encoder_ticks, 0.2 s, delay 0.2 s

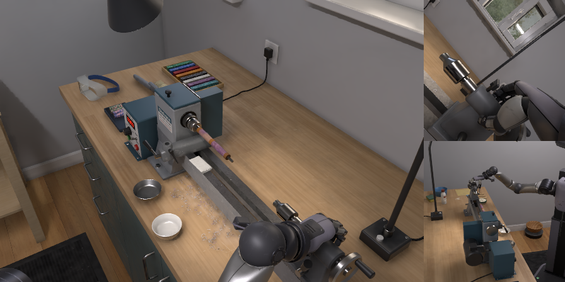R joints 147 117 79 96 50 72 -167, 332 -655 225, 29 -28 -91, 65 -64 41, 36, tips 14 15 105, 17 64 105, 4 64 106, -10 64 102. Torso joints 774. Camera -163 -558 817, 78 18 -60, 22 -98 0
3716,3377,2944,3135,2619,2864,150,36,14,15,105,17,64,105,4,64,106,-10,64,102,774

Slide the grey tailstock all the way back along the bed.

3715,3377,2944,3134,2619,2863,150,36,14,14,105,17,65,105,4,66,106,-10,66,102,774
